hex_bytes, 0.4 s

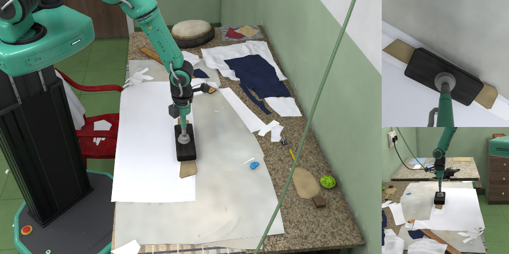R -40 915 973, 0 100 0, 62 0 -78, 40. Camera 944, -1 66 75, 100 2 0

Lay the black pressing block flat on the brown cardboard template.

7FC7F858D800800800000
